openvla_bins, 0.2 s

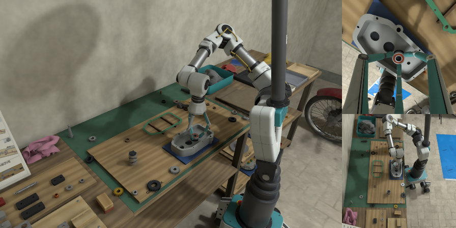R 117 105 1295, -2 83 56, 57 -46 68, 33, tips 0 -23 198, 19 11 198, -20 12 199. Base. Camera 872, 3 -83 -56

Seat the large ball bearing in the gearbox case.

128 130 130 127 146 137 27 128 128 128 128 128 128 128 128 128 128 128 128
